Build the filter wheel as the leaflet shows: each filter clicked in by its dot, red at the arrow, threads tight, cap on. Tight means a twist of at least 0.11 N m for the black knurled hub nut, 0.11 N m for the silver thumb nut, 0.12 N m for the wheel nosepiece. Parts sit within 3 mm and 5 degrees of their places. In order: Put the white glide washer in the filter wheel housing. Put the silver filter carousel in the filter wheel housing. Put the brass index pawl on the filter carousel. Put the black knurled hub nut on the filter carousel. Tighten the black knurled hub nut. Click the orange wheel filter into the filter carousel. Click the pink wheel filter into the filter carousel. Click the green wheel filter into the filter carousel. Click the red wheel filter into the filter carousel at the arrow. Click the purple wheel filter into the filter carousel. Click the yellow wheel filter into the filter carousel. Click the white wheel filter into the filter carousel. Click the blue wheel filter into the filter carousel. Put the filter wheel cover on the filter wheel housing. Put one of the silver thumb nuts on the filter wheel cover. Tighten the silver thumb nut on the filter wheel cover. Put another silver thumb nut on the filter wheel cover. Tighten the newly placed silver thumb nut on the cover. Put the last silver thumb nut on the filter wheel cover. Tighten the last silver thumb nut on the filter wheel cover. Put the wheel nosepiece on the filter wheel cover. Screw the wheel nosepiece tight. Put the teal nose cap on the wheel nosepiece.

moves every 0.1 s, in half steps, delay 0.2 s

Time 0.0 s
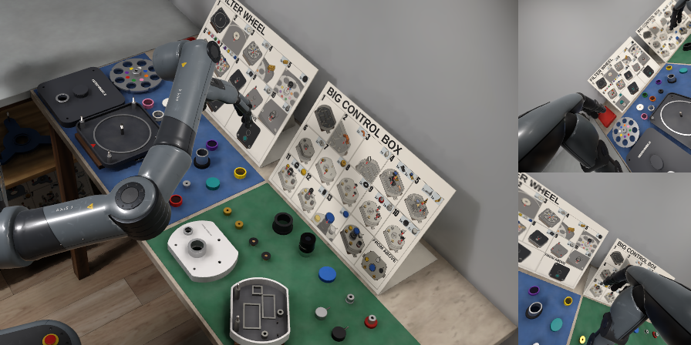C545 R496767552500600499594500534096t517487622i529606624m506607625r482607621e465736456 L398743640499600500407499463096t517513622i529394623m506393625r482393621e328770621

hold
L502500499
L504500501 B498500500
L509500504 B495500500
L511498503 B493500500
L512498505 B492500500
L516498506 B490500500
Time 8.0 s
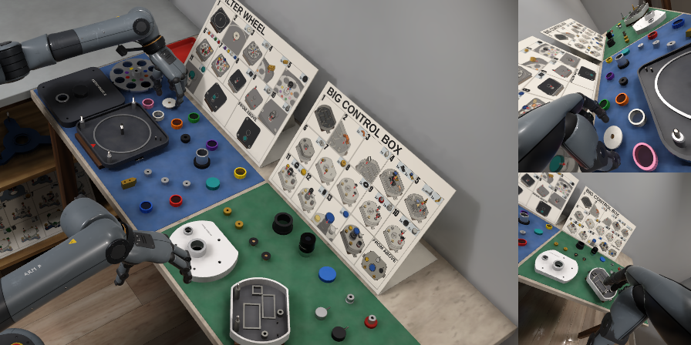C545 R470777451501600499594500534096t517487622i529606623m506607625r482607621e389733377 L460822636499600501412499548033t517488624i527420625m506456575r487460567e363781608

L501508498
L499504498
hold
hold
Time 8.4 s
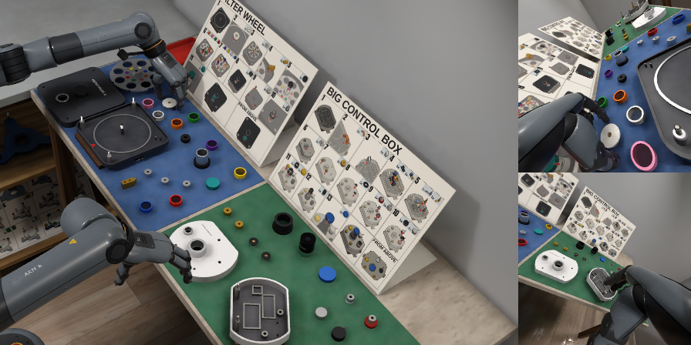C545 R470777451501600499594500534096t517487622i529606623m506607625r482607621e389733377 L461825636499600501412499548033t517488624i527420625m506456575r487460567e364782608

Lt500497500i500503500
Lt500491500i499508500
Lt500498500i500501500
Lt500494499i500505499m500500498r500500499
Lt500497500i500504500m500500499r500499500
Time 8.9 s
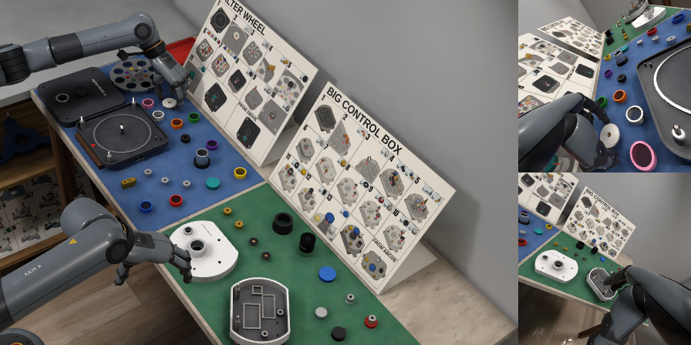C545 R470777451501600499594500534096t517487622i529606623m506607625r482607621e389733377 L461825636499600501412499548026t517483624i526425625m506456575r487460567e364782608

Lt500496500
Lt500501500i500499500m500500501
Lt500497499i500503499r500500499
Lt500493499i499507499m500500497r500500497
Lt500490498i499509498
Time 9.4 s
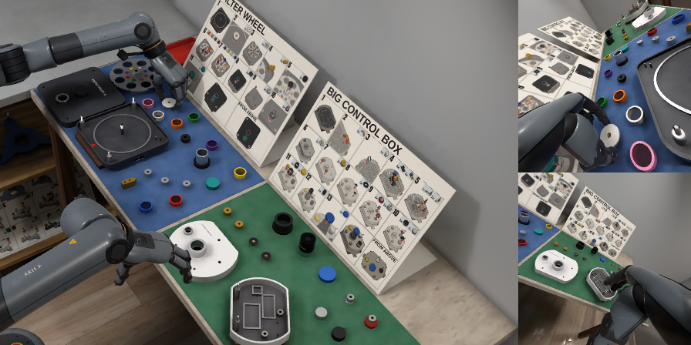C545 R470777451501600499594500534096t517487622i529606623m506607625r482607621e389733377 L461825636500600501412499548023t517480624i526427625m506456574r487459567e364782608

Lt501491499m500500497r500500497
Lt502490498i499510498m500500497r500500497
Lm500500497r500500497
Lm500500497r500500497
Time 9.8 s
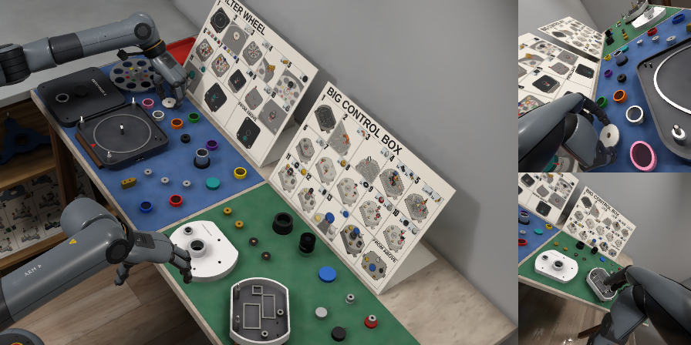C545 R470777451501600499594500534096t517487622i529606623m506607625r482607621e389733377 L461825636499600501412499548020t516479623i526428624m506456572r487459564e364782608

Lm500500497r500500497
L500498500
L500492500m500500497r500499497
L500484500
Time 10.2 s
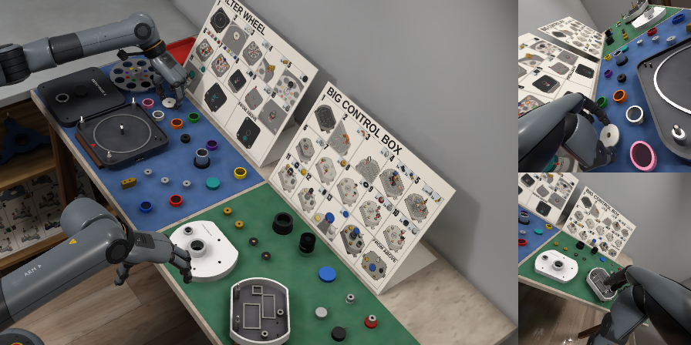C545 R470777451501600499594500534096t517487622i529606623m506607625r482607621e389733377 L461825636499600501412499548020t516479623i526428625m506456568r487459560e364782608

L502470501
L503458503m500499498r500499499
L500442500
L492434492
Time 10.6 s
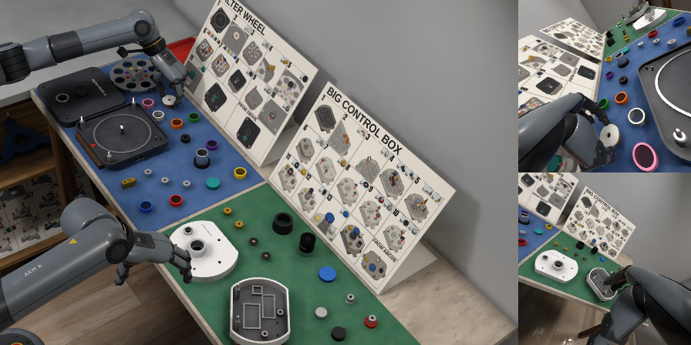C545 R470777451501600499594500534096t517487622i529606623m506607625r482607621e389734377 L461821636499600501412499548020t516479623i526428625m506456565r487458557e364781608

L478438473
R498500501 L464456452e439496525
L456478440
L450494433
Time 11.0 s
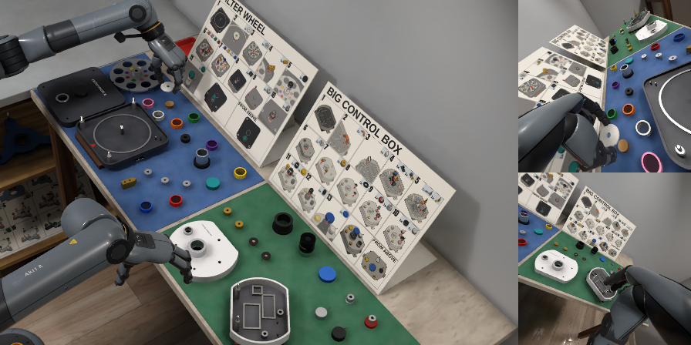C545 R470777451500600499594500534096t517487622i529606623m506607625r482607621e389733377 L459808633500600501412499548021t516479623i526428625m506455563r486457556e361777610

L450502431
L447504430
L448502432
L451498435
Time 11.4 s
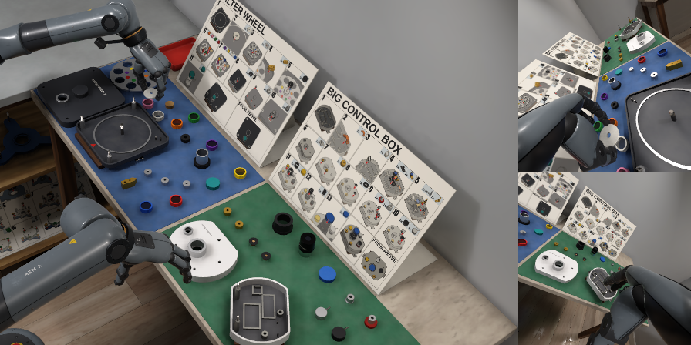C545 R470777452500600499594500534096t517487622i529606623m506607625r482607621e389734377 L449806620500600502412499548021t516479623i526428625m506455563r486457556e345778615

L457498442
L465502450
L472512460
L479520470
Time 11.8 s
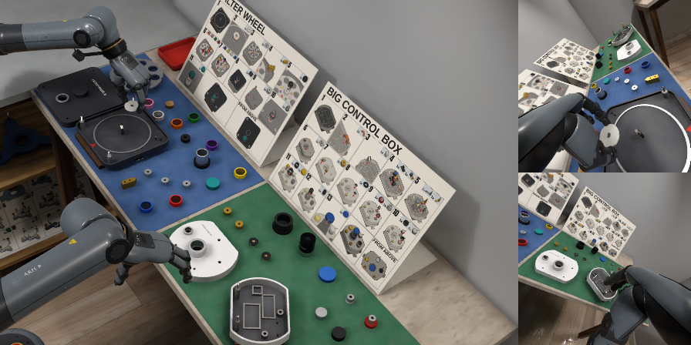C545 R470777452500600499594500534096t517487622i529606623m506607625r482607621e389734377 L438805606500600502412499548021t516479623i526428625m506455563r486457556e332777616

L487526483t503491499
L494528493
L498522499498500501500
L500512500
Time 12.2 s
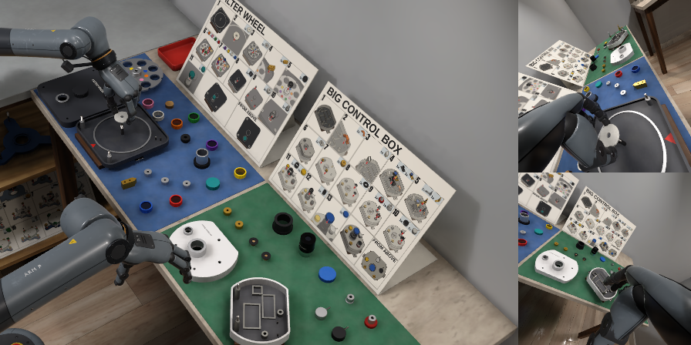C545 R470777451500600499594500534096t517487622i529606623m506607625r482607621e389734377 L434809599500600501412499548021t516479623i526428625m506455563r486457556e326777616

L500506500
hold
hold
hold
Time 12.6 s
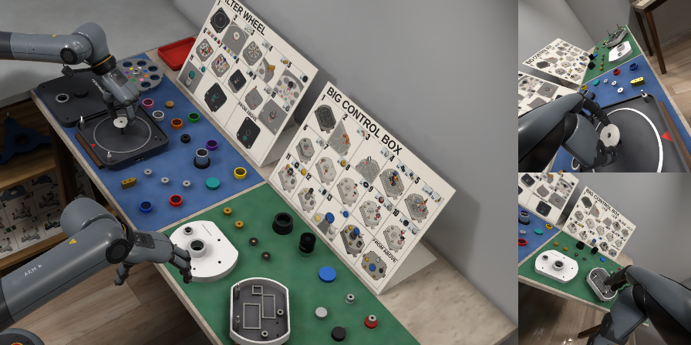C545 R470777452501600499594500534096t517487622i529606623m506607625r482607621e389734377 L433813599499600500412499548021t517479623i526428624m506455563r486457556e326778615

L501500502
L501502502
L500506500
L500508500
L500508500
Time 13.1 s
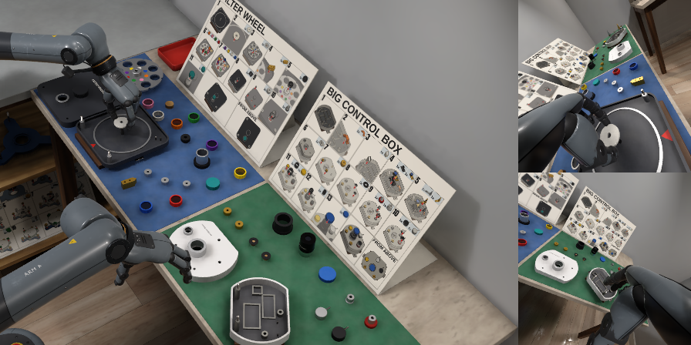C545 R470777452501600499594500534096t517487622i529606623m506607625r482607621e389734377 L433813599499600500412499548021t517479623i526428624m506455563r486457556e326778615

L500506500
L498506501
L498508501
L500510500
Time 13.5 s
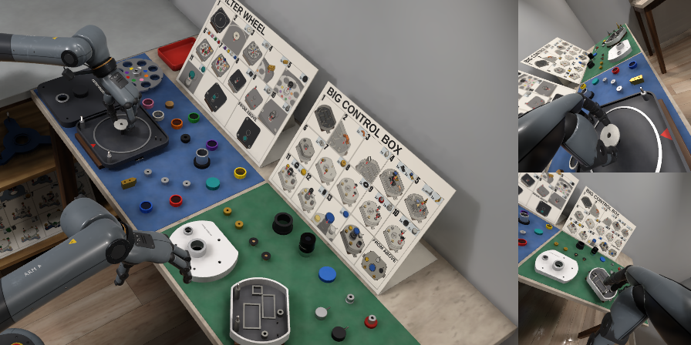C545 R470777452501600499594500534096t517487622i529606623m506607625r482607621e389734377 L433815599499600500412499548021t517479623i526428624m506455563r486457556e326779615

L500512500
L500512500
L500510500
L500510500
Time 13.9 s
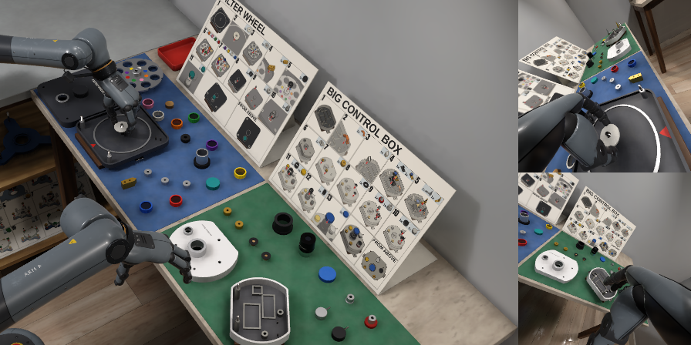C545 R470777452501600499594500534096t517487622i529606623m506607625r482607621e389734377 L433817599499600500412499548021t517479623i526428625m506455563r486457556e325780615

L500510500
L500510500t500490498
L500508500
L500506500
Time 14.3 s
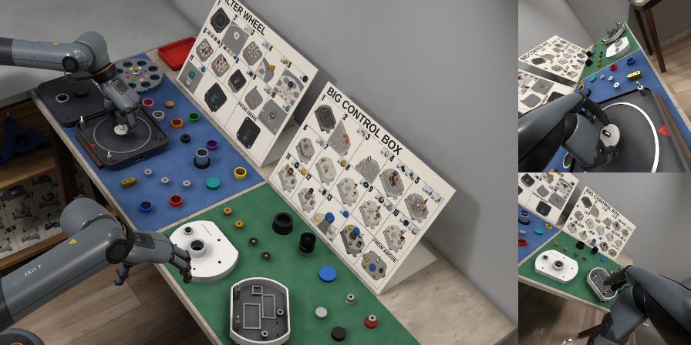C545 R470777452501600499594500534096t517487622i529606623m506607625r482607621e389734377 L433819599499600500412499548021t517479623i526428625m506455563r486457556e325781615

hold
L500502500
hold
hold
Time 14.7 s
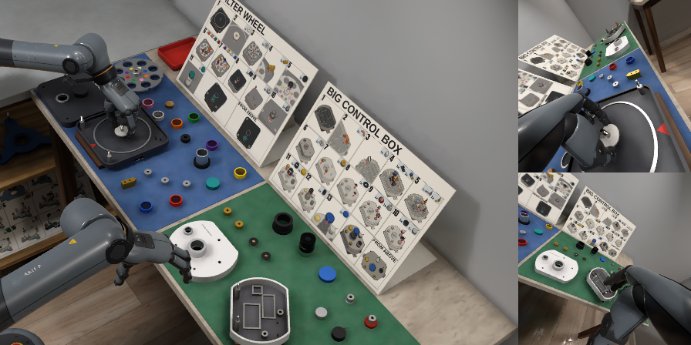C545 R470777451501600499594500534096t517487622i529606623m506607625r482607621e389734377 L433820599499600500412499548021t516479623i526428625m506455563r486457556e325781615

hold
Lt501495499i499505499
Lt501500500i500501500
Lt500501500i500499500
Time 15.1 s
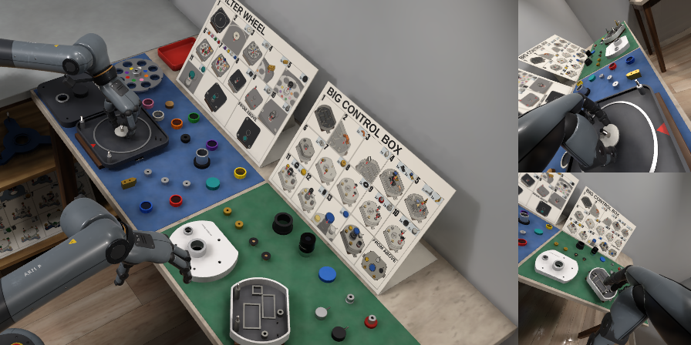C545 R470777452501600499594500534096t517487622i529606623m506607625r482607621e389734377 L433820599499600500412499548021t516479623i526428625m506455563r486457556e325781615

Lt500501500i500498500
Lt500502500i500498500
Lt500503500i500497500
Lt500505500i500496500m500501504r500501504
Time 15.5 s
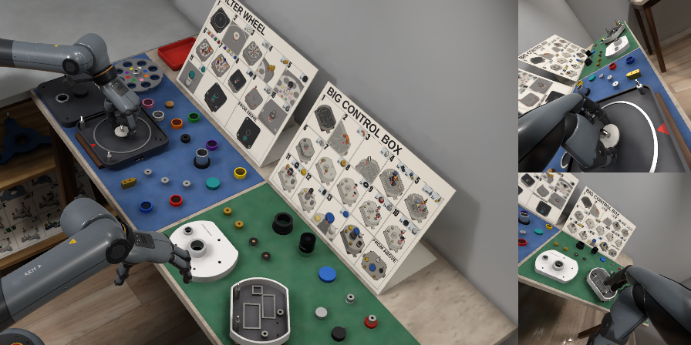C545 R470777452501600499594500534096t517487622i529606623m506607625r482607621e389734377 L433820599499600500412499548024t516481623i526426625m506455563r486457556e325781615

Lm500502507r500501505
Lt501503500m500502507r500501505
Lm500500506r500501505
Lm500499505r500501505
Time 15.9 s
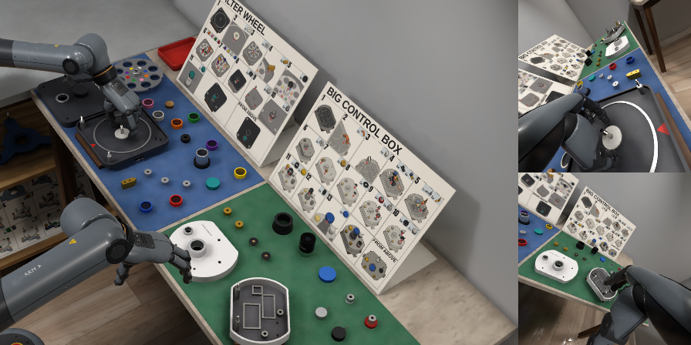C545 R470777452501600499594500534096t517487622i529606623m506607625r482607621e389734377 L433820599499600500412499548029t516485623i526422625m506457569r487458560e325781615

Lr500501504
hold
hold
L500492500
L498482501
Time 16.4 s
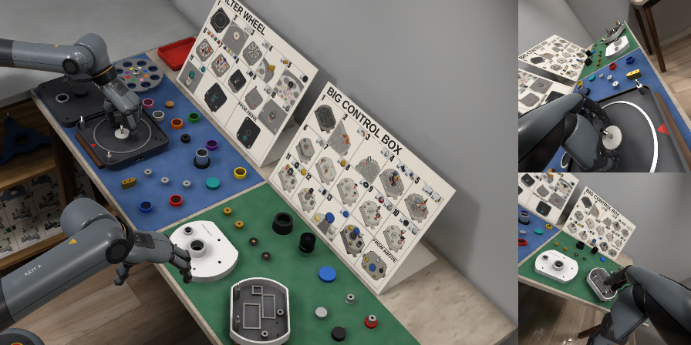C545 R470777452501600499594500534096t517487622i529606623m506607625r482607621e389734377 L433820599499600500412499548030t517486623i526422625m506456574r487460566e325781615

L498466499e499478504
L498456501
L499444511
L501442525t500499500
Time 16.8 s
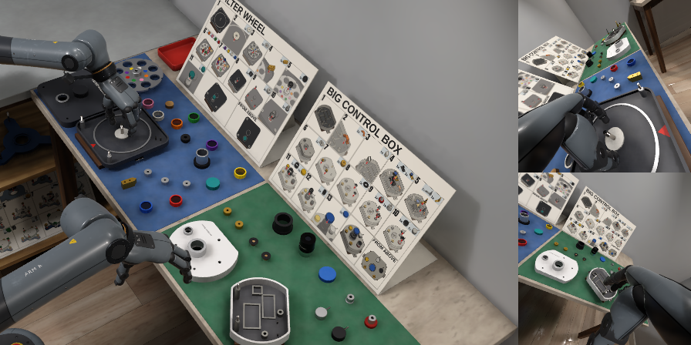C545 R470777452501600499594500534096t517487622i529606623m506607625r482607621e389733377 L433816599499600500412499548031t517486623i526422625m506456575r487460566e325779615

L503458547500498500500
L502478566500496500500i500501500
L501490579
L501498585500498500500i500500501
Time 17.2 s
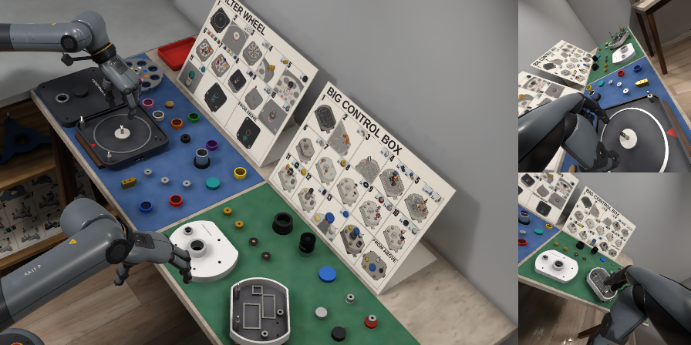C545 R470777451501600499594500534096t517487622i529606623m506607625r482607621e389733377 L433806604500600501412499547030t517486623i526422625m506456575r487460566e326775616

L501500587500496500500t500495500i500504500
L501500585t500499500i500501500
L500500583502496501500
L500500581t500501500i500499500
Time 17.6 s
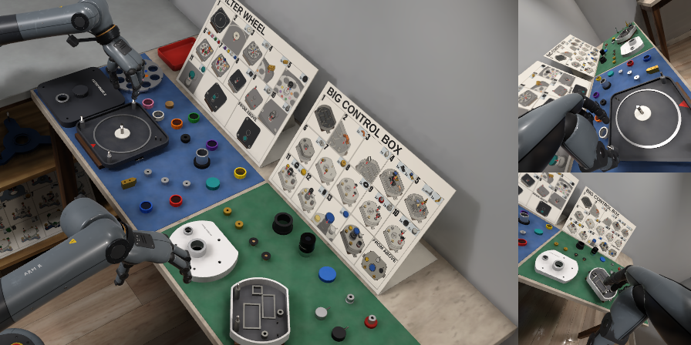C545 R470777452501600499594500534096t517487622i529606623m506607625r482607621e389733377 L434804622500600500411500545028t517484623i526423625m506456575r487460566e329775616

L500500581502496499500
L500502583500496500500
L501502585500496500500t500499500i500501500
L500504583
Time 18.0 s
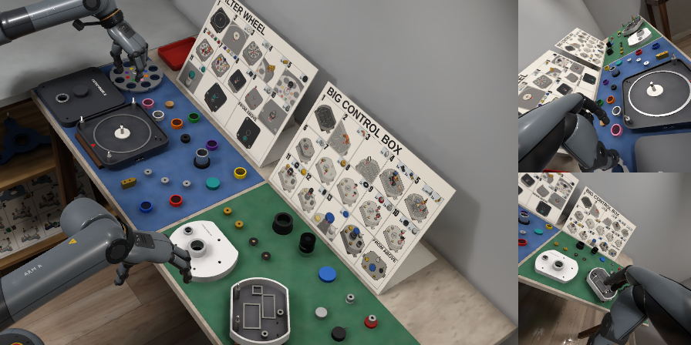C545 R470777452501600499594500534096t517487622i529606623m506607625r482607621e389733377 L433804640499600500410499543027t517484623i526424625m506456575r487460566e335775616

L500514573502498499500t500495500i499505500m500500499r500500499
L502524560502498499500t500499500i500501500m500500501r500500501
L501536541502498501500i500499500m500500501r500500501
L500546523
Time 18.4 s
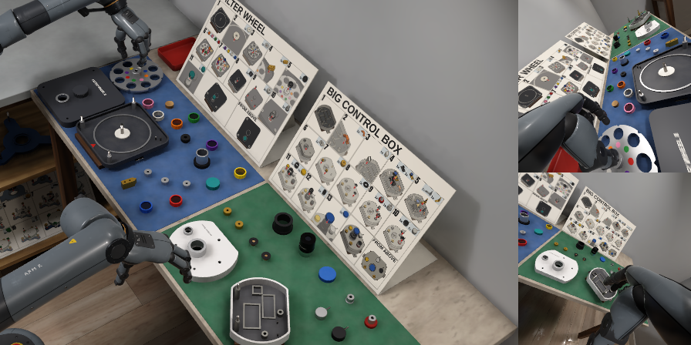C545 R470777452501600499594500534096t517487622i529606623m506607625r482607621e389733377 L433806658500600500409500541025t517482623i526426625m506456574r487460566e347774615

L501546510
L499540504
L499532502
L501526502
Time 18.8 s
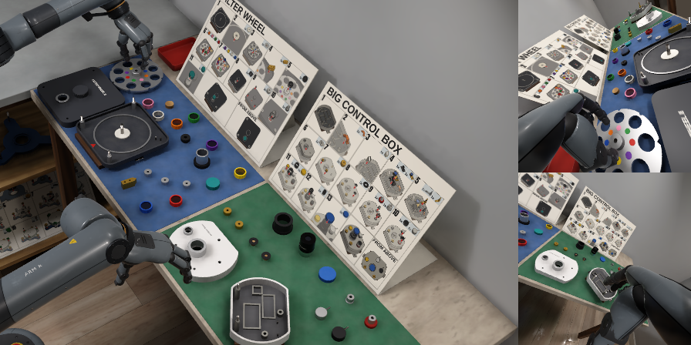C545 R470777452501600499594500534096t517487622i529606623m506607625r482607621e389733377 L434815664499600500409499540025t517482623i526425625m506456575r487460567e353775613

L502518499
L500512500
hold
hold
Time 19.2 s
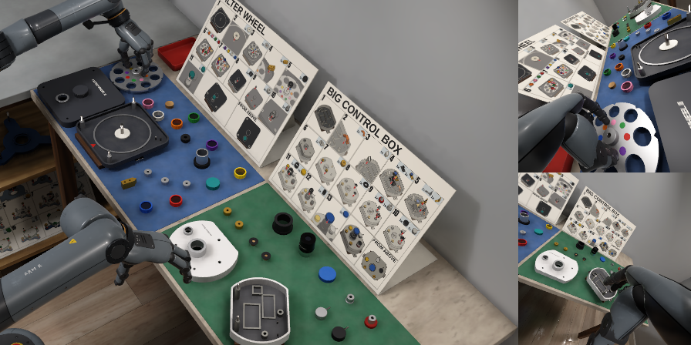C545 R470777452501600499594500534096t517487622i529606623m506607625r482607621e389733377 L434821664499600501409499540025t517482623i526425625m506456575r487460567e353777613

hold
L502498499t500499500i500501500
L504500501t500494499i499506499m500500499r500500499
L504500499t500498500i500502500
Lt500494500i499506500
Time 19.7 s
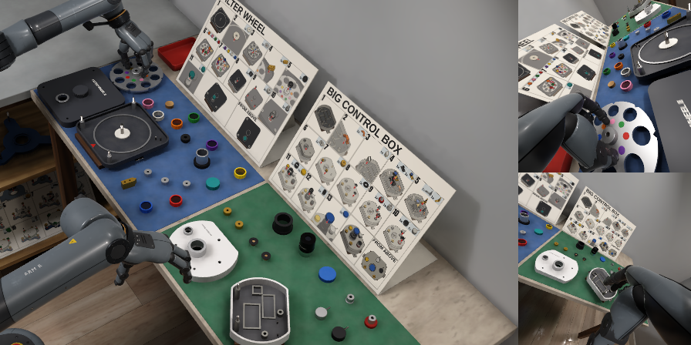C545 R470777452501600499594500534096t517487622i529606623m506607625r482607621e389733377 L434821664499600501409499540025t517482623i526425625m506456575r487460567e353777613

Lt500492501
Lt500495500i500505500m500500501
Lt500500501i500505500r500500501
Lt500498499i500503499
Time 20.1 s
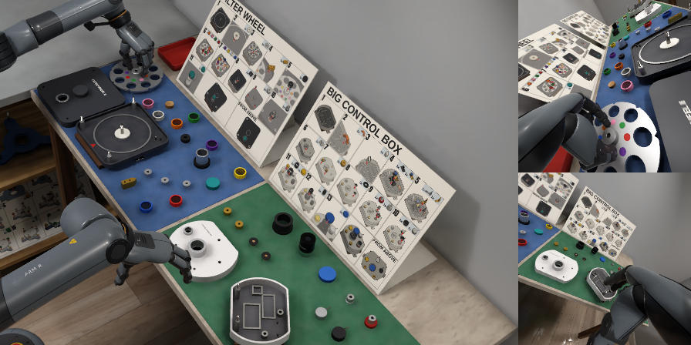C545 R470777452501600499594500534096t517487622i529606623m506607625r482607621e389733377 L434821664499600501409499540015t517476623i525431625m506456574r487460566e354777613

Lt501489497i499510497m500500498r500500498
Lt502481494i499516494m500500497r500500497
Lt502480494i498518493m500500497r500500497
Li498519493m500500497r500500497
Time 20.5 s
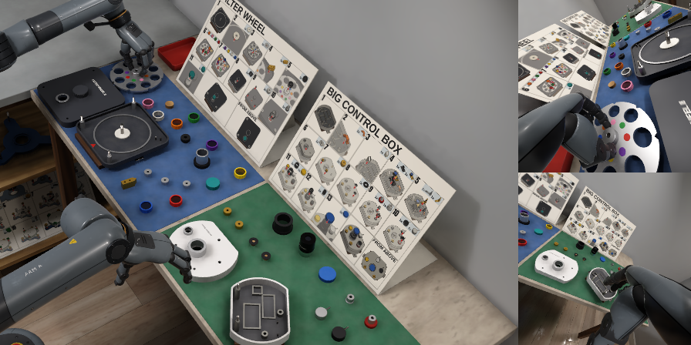C545 R470777452500600499594500534096t517487622i529606623m506607625r482607621e389733377 L434822664499600501409499540011t516473623i525434624m506456574r487460566e354777613

Lt504481495m500500497r500500497
L500498500m500500497r500500497
Lt506481495m500500497r500500497
hold
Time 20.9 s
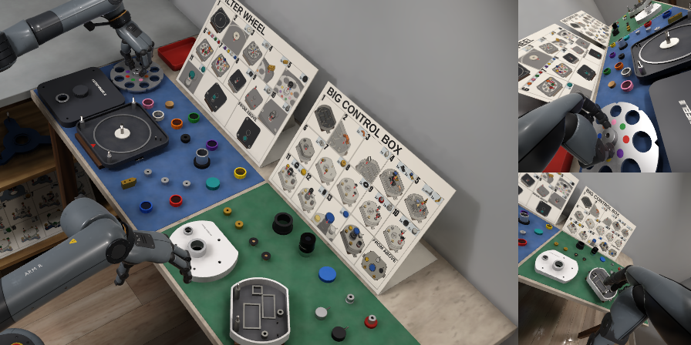C545 R470777452500600499594500534096t517487622i529606623m506607625r482607621e389733377 L434822664499600501409499540010t514472623i525435624m506456570r487460562e354777613

Lm500500497r500499497
hold
Lm500500497
Lr500499499
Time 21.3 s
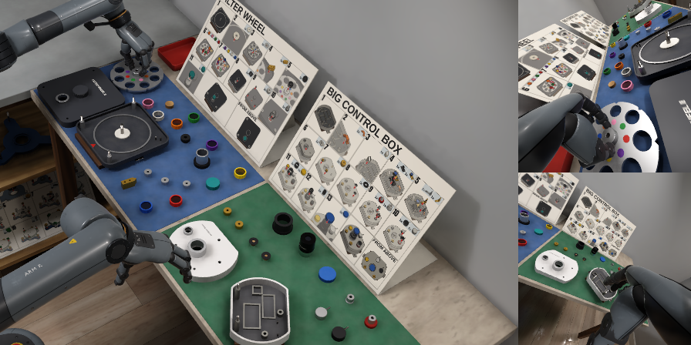C545 R470777452501600499594500534096t517487622i529606623m506607625r482607621e389733377 L434822664499600501409499540010t515472623i525435624m506456567r487459558e354777613

hold
Lm500499499r500499499
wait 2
L502492499
L502486499
L500476500
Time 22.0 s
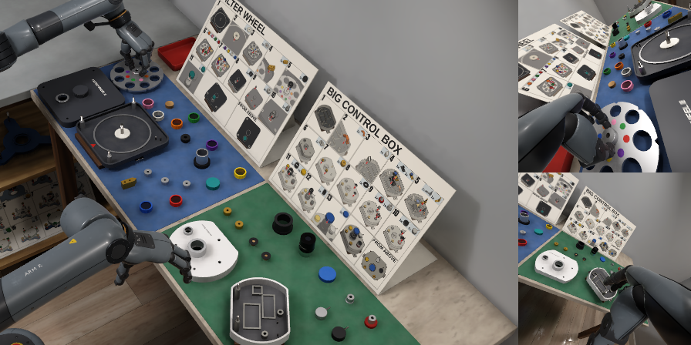C545 R470777452500600499594500534096t517487622i529606623m506607625r482607621e389733377 L434822664499600501409499540011t515472623i525435624m506455564r486458556e354777613

L498466499
L498456499
L498450499
L499444488500498500500e482480509
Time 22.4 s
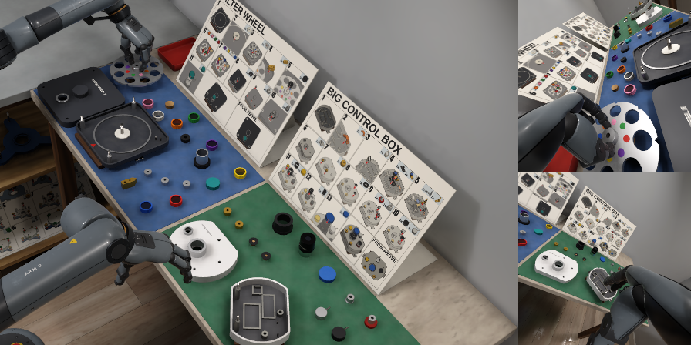C545 R470777452500600499594500534096t517487622i529606623m506607625r482607621e389733377 L434816664499600501409499540011t515472623i525435624m506455564r486458556e354776613

L499444475
L498458457500498500500t506480494
L500476440
L499490430498498501500
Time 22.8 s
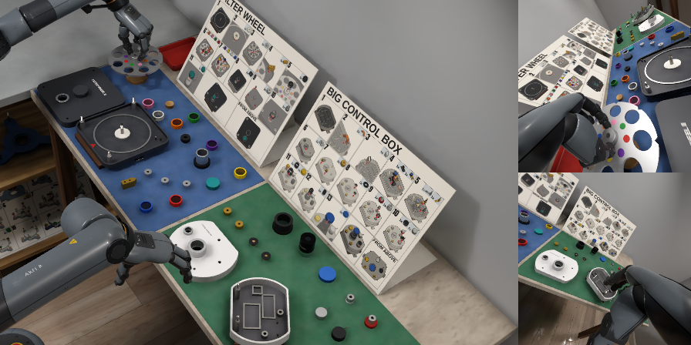C545 R470777452500600499594500534096t517487622i529606623m506607625r482607621e389734377 L434805661499600501408499539011t515472623i525435624m506455564r486458556e350772615

L498494426498496501500
L498496426
L497496424499498498500
L496498426499496498500
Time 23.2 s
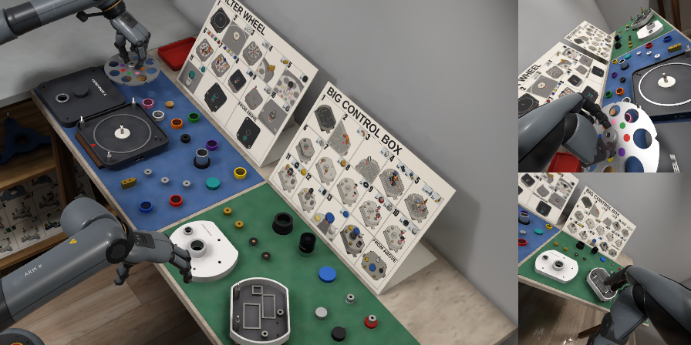C545 R470777452500600499594500534096t517487622i529606623m506607625r482607621e389734377 L434803645499600501407498537011t517472623i525435624m506455564r486458556e339774616

L496498426498496501500e463490500
L497500422498498501500
L496502420498498501500
L497502422500496500500
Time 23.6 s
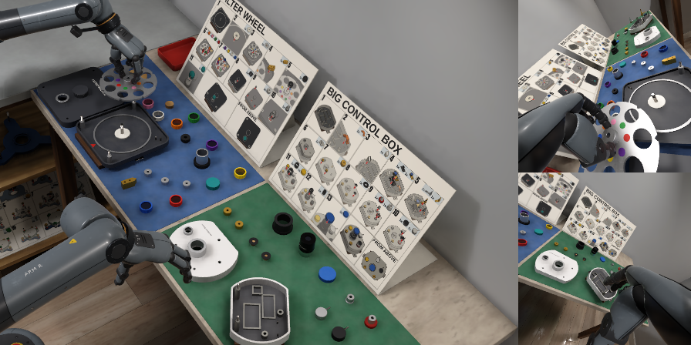C545 R470777452500600499594500534096t517487622i529606623m506607625r482607621e389734377 L434802629499600501406499535011t517472623i525435624m506455564r486458556e330774616

L500498427
L500498432498498501500
L499500436498498501500
L499500444
